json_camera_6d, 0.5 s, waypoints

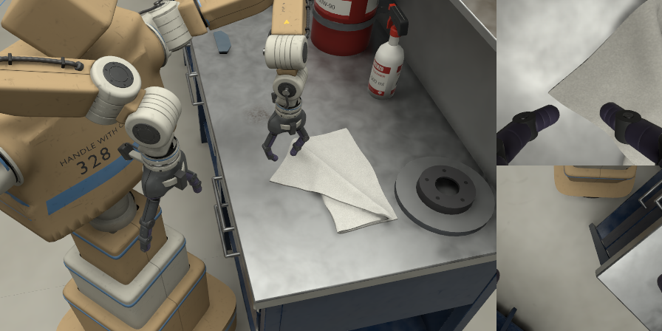R -135 86 884, 0 66 75, 54 -63 55, 126, tips 0 -74 146, 0 74 147. L 90 -29 1244, 0 65 76, 94 -26 23, 33, tips 0 25 146, 0 -24 147. Camera 1883, 0 -66 -76
{"right": {"position": [-0.135, 0.086, 0.884], "rotation": [-0.842, -0.409, 0.352, 0.540, -0.634, 0.554], "gripper": 0.126, "thumb": [0.000, -0.074, 0.146], "index": [0.000, 0.074, 0.147]}, "left": {"position": [0.090, -0.029, 1.244], "rotation": [-0.349, -0.711, 0.610, 0.937, -0.262, 0.230], "gripper": 0.033, "thumb": [0.000, 0.025, 0.146], "index": [0.000, -0.024, 0.147]}}

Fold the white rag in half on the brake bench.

{"right": {"position": [-0.135, 0.086, 0.884], "rotation": [-0.842, -0.409, 0.353, 0.540, -0.634, 0.553], "gripper": 0.126, "thumb": [0.000, -0.074, 0.146], "index": [0.000, 0.074, 0.147]}, "left": {"position": [0.089, -0.014, 1.255], "rotation": [-0.344, -0.710, 0.614, 0.939, -0.260, 0.226], "gripper": 0.033, "thumb": [0.000, 0.025, 0.146], "index": [0.000, -0.024, 0.147]}}
